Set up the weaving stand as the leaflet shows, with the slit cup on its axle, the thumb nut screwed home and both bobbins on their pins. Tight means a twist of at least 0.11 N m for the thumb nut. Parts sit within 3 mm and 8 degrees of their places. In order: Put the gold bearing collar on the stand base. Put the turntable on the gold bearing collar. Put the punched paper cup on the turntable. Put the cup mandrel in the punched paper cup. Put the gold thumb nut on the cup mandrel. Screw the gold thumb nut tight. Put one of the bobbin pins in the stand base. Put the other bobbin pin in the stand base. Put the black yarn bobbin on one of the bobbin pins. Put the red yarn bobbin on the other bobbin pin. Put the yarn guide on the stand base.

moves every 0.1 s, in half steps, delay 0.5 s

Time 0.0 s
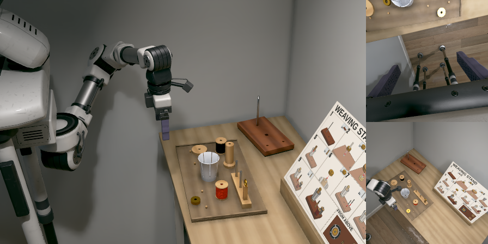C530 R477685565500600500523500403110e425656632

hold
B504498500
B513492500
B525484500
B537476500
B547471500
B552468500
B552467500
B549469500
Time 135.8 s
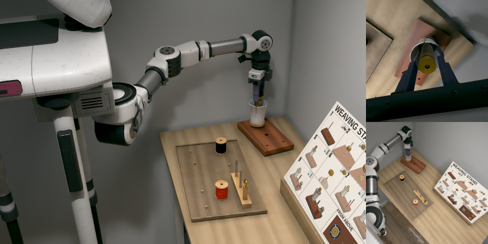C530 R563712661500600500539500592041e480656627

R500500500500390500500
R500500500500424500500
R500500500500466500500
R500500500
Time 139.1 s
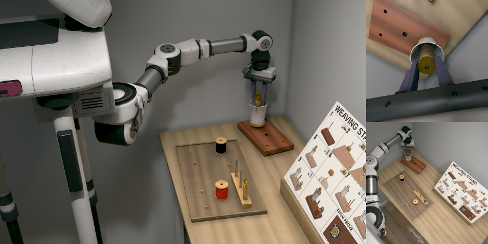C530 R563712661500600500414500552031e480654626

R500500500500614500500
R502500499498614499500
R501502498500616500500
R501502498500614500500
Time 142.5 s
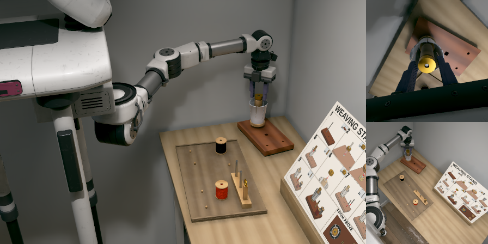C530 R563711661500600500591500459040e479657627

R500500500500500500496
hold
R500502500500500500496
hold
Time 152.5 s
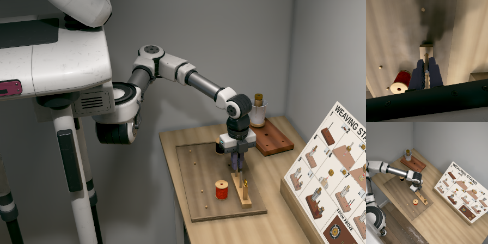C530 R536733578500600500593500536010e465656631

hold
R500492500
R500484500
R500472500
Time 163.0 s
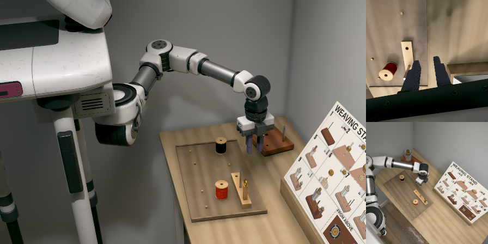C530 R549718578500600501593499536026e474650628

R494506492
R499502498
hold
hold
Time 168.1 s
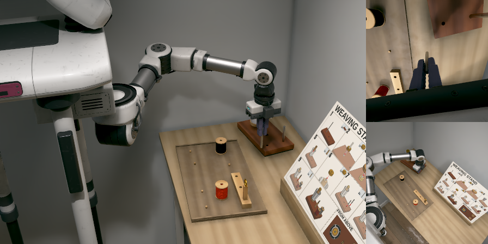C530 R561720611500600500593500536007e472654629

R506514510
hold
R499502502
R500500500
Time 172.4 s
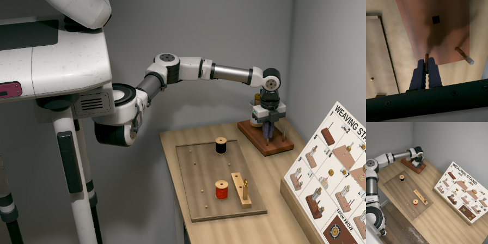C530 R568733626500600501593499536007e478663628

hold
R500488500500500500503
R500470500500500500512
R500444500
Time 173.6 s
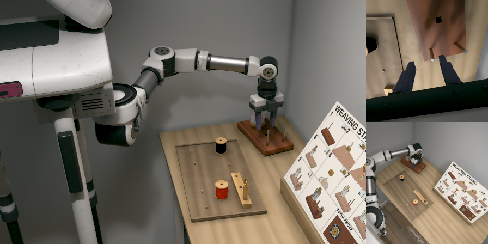C530 R563722625500600501593499536051e475657628

R425524494
R443532497
R457534497
R473528499
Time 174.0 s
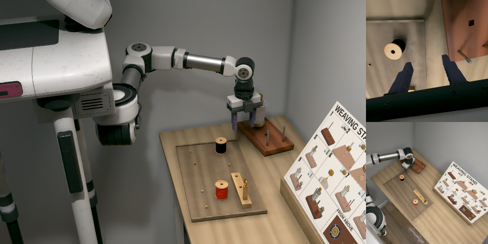C530 R542722624501600501593499535060e455654632

R484516500
R492508500
hold
hold
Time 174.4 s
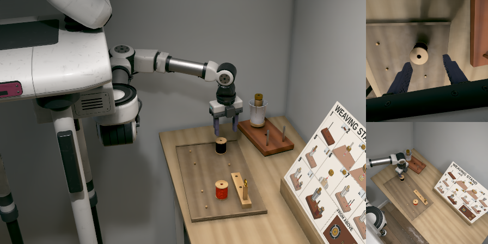C530 R528727623500600500593500536060e440656633

hold
R501508498
R499518498
R499530498
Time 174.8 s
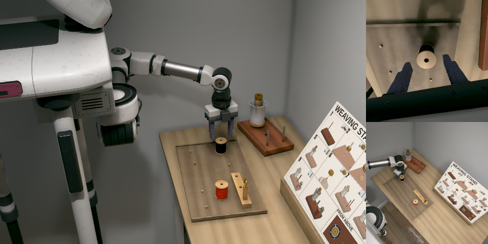C530 R525730623500600500593500536060e436658633

R499534498
R501532498
R500524500
hold
hold
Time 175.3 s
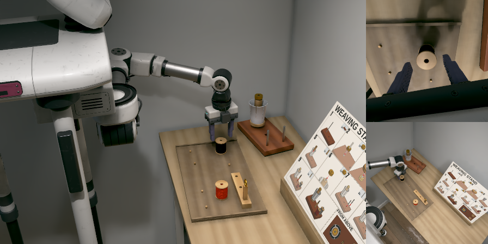C530 R525732623500600500593500536060e437659633

R500500500
hold
R500500500500500500497
hold
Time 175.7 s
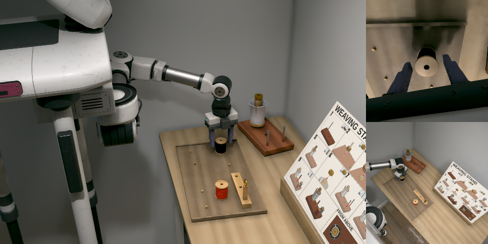C530 R525738623500600500594500535060e437662633

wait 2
R500500500500500500497
hold
R500500500500500500497
hold
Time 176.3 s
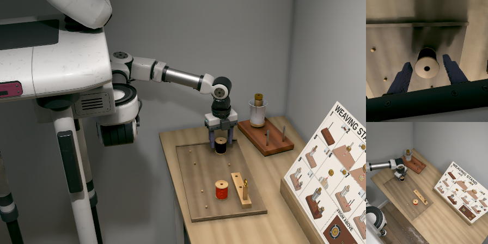C530 R525739623500600500593500535060e437662633

R500500500500500500497
hold
R500500500500500500497
hold
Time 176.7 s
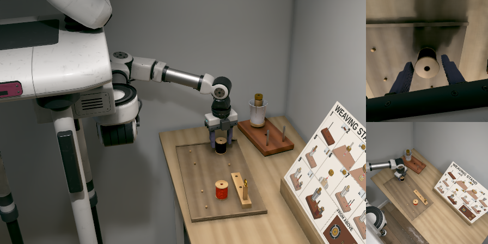C530 R525739623500600500593500535052e437662633

R500500500500500500497
hold
R500500500500500500497
hold
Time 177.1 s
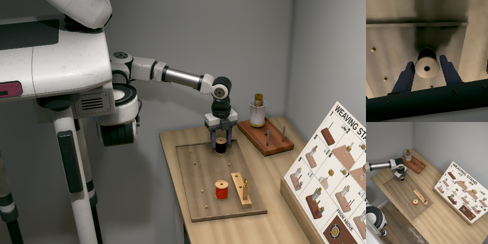C530 R525739623500600500593500535046e437662633

R500500500500500500497
hold
R500500500500500500497
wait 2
R500488500
R500472500
R504446501
R514428504
R539426509
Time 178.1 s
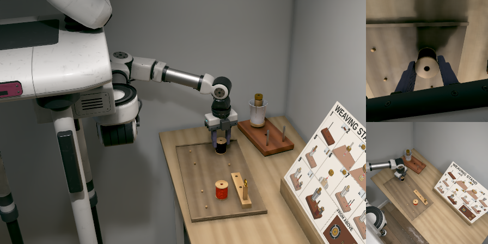C530 R525739623500600500593500535042e437662633

R564436515
R582450518
R590460520
R592464521
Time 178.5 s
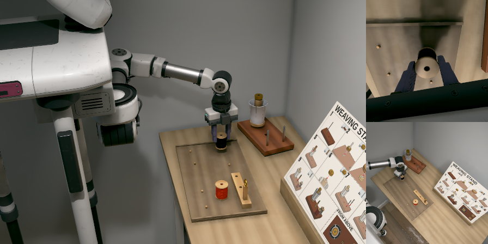C530 R525731623500600500593500536042e437659633

R592468521
R584476521
R577486521
R569496521
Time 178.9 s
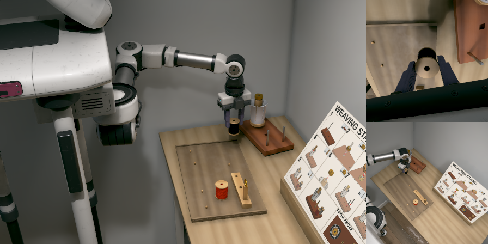C530 R539719626500600500593500535042e447653632

R565502520
R565504522
R563506521
R561506521
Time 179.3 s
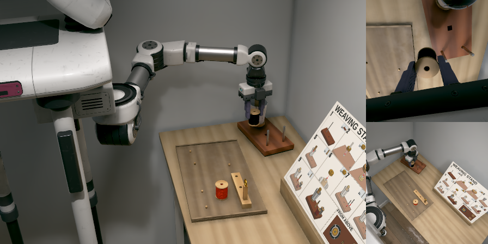C530 R557712630500600500593501535042e465652630

R554506521
R541504515
R525502509
R511500505
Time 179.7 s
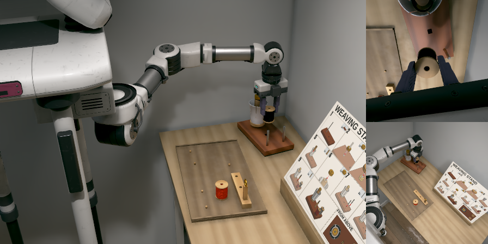C530 R571713634500600500593501535042e480654626

hold
hold
hold
R502502492
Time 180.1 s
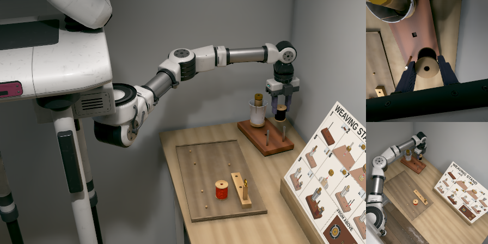C530 R581714638499600500593501536042e492656620

R506502485
R509506475
R510508470
R507512475
R504512486
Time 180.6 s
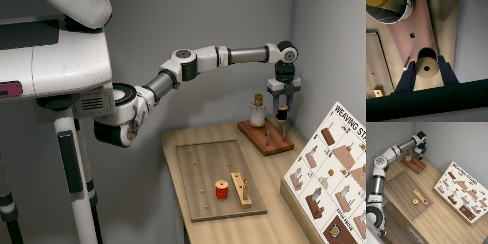C530 R582714638500600500593500536042e493656620

R501510496
R501506498
R501502498
hold
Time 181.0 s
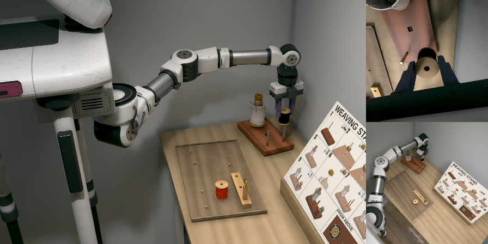C530 R584715633500600500594500535042e494657619

hold
R500502500
hold
R500506500
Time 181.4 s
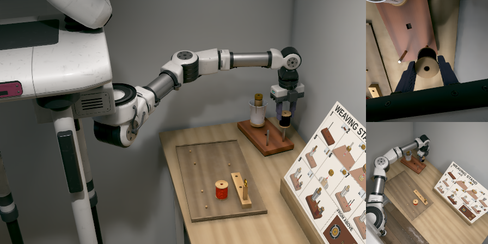C530 R584717632500600500593500536042e495658619

R500508500
R500510500
R500510500
R500510500
R500510500
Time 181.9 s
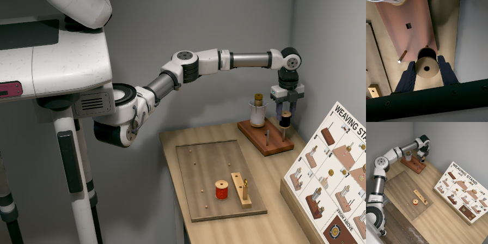C530 R584717632500600500593500535042e495658619

R500508500
hold
hold
R500500500
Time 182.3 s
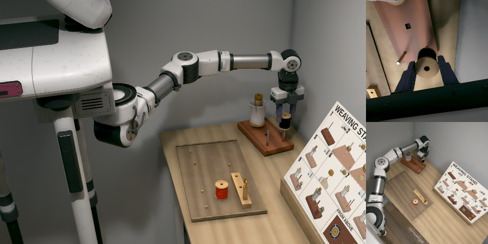C530 R584719632500600500593500535042e495659619

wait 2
R500504500
R500512500
R500524500
R500532500
R500540500
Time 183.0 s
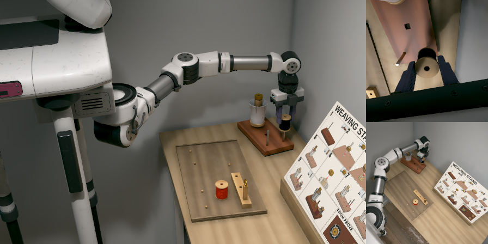C530 R584721632500600500593500535042e495659619

R500542500
R500538500
R500530500
R500520500
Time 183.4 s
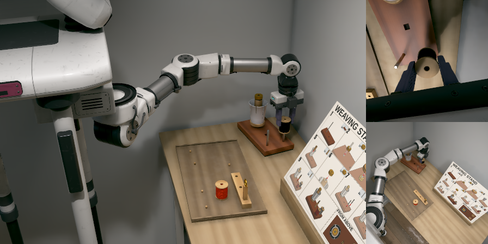C530 R584724632500600500593500535042e495661619

R500514500
hold
R500504500
hold
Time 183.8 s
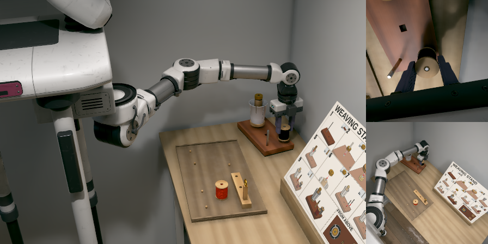C530 R584732632500600500593500535042e495665620

hold
R500502500500500500515
hold
hold
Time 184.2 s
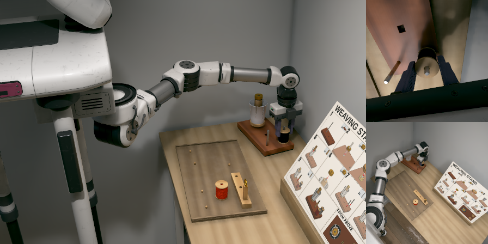C530 R584734632500600500593500535042e495666620

hold
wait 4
R502488501
R502470501
R500440500
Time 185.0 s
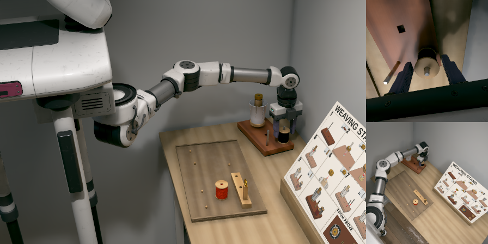C530 R584735632500600500593500535057e495667620

R495420495
R476430473
R456454447
R440478430
R434492422
R433500420
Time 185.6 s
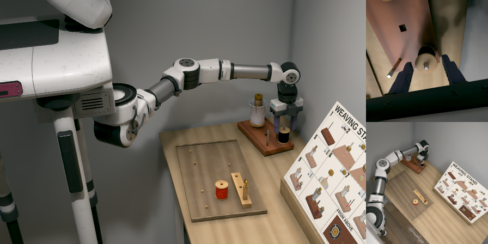C530 R584729632500600500593500535057e495663620

R431502417498500499505
R431502419
R431502419
R433502418
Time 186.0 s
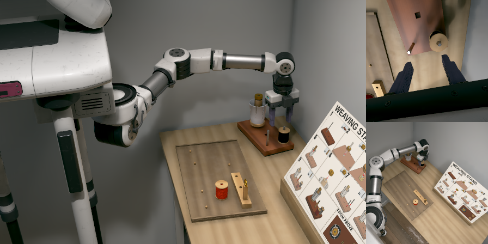C530 R576718622500600501594500535057e486656624

R433500418499500502504
R433500420499500502497e476494506
R431502417
R433504418
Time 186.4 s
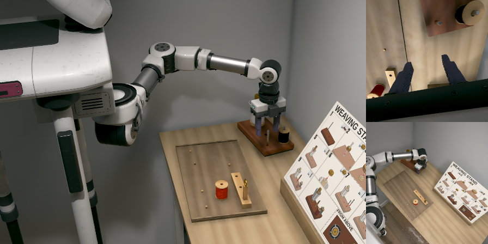C530 R562718606501600501594499535057e475652628

R435504418
R435508420
R436514424
R447526436
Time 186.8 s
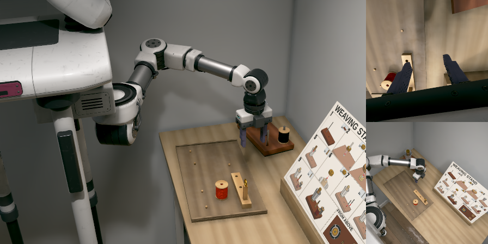C530 R548718589501600501594499535062e468650629

R460536450498500501504
R467544460
R472542465
R478534475500500500500
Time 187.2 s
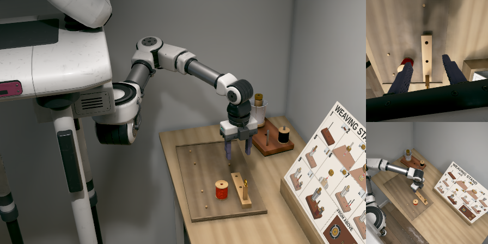C530 R535719573500600501594499535059e466648629

R486522484500500500497
hold
R499502498
hold
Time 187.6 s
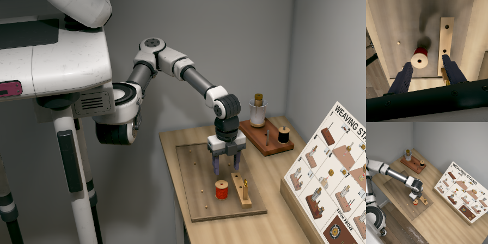C530 R525725561500600500593500536062e468650629

R500500500
hold
hold
R500508500
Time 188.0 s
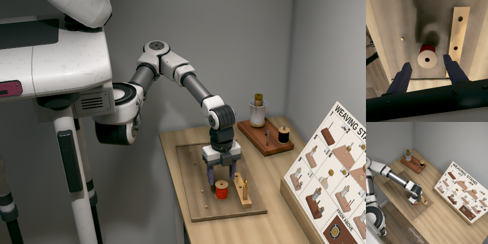C530 R522730558500600500593500536063e471652629

R500518500
R502530501
R502536501
R502532501
R502522501
R500512500
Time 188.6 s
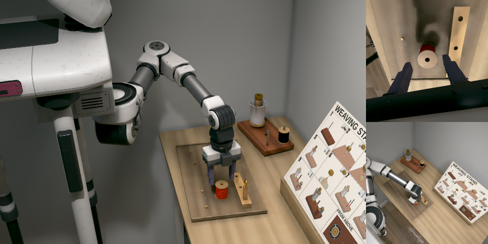C530 R522731558500600500593500536060e471652629

hold
hold
hold
R500500500500500500497
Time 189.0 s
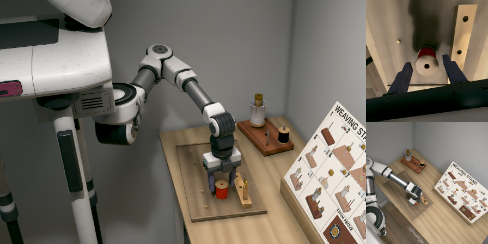C530 R522737558500600500593500536060e472656629

hold
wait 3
R500500500500500500497
hold
R500500500500500500497
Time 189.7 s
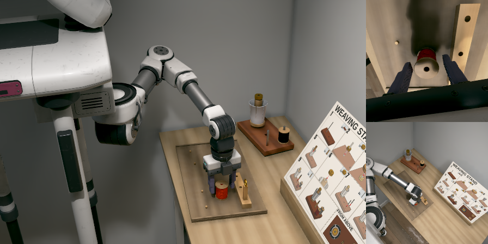C530 R522739558500600500593500536060e473656629

hold
R500500500500500500497
hold
R500500500500500500497
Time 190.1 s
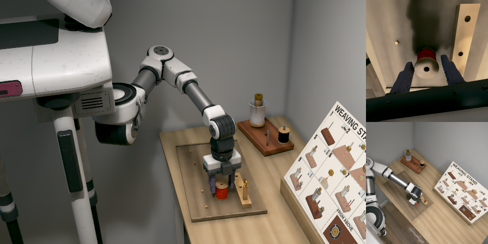C530 R522739558500600500593500536054e473656629

hold
R500500500500500500497
hold
R500500500500500500497
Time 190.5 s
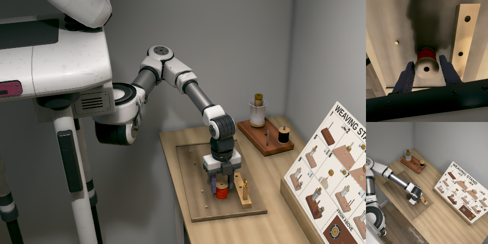C530 R522739558500600500593500536048e473656629

hold
R500500500500500500497
hold
R500500500500500500497
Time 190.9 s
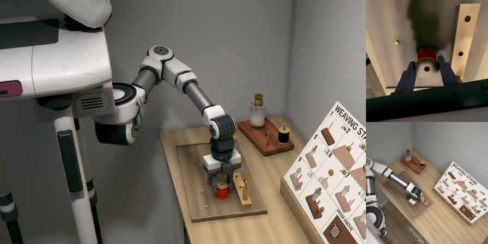C530 R522739558500600500593500536041e473656629

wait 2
R500486500
R501470502
R505446505
R511428513
R525432538
R541450563
R551468578
R554478583
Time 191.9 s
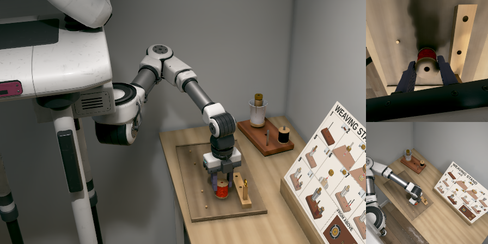C530 R522736558500600500593500536041e472655629

R556484584
R556484584
R556484584
R558484584
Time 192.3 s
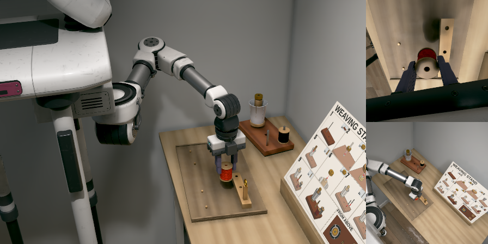C530 R527723565500600500593500536041e466648629

R558484584
R558484584
R558484584
R556486584
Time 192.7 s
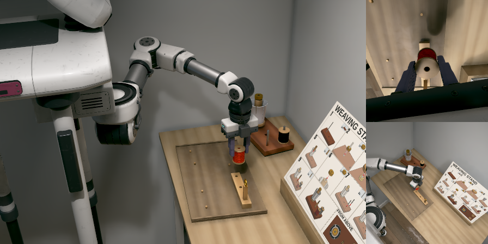C530 R539719582500600500594500535041e463649630

R553488579
R549492571
R539502556
R528510541
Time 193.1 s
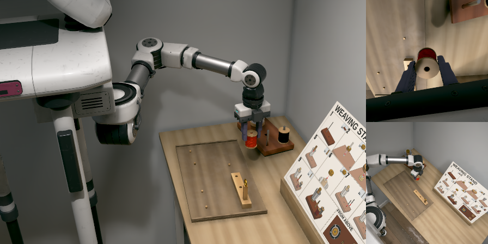C530 R551716600500600500594500535041e466649630

R523514531
R520512526
R513510520
R509506513
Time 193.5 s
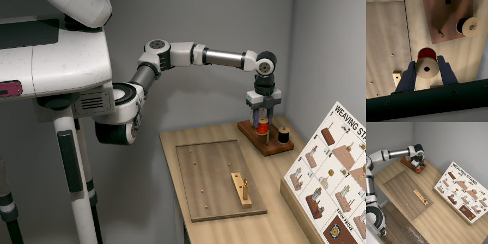C530 R562713616500600499593501535041e473651628

R505504505
hold
hold
hold
